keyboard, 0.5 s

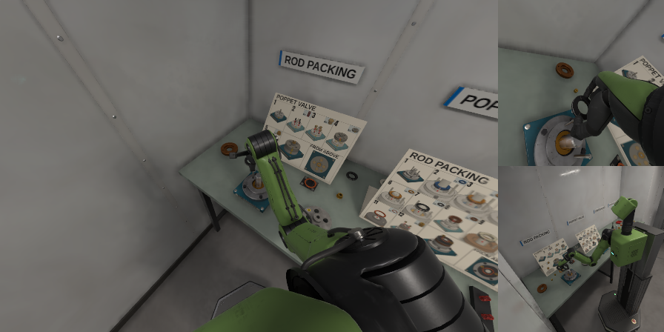R 6 494 453, 0 100 4, -12 -4 99, 27, tips 17 19 107, 16 77 108, 6 45 63, -10 43 56. Base. Head -26 49. Camera 641, 0 75 66, 100 0 0

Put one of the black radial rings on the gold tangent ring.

> d26 f27 s32 k2 e4 x15
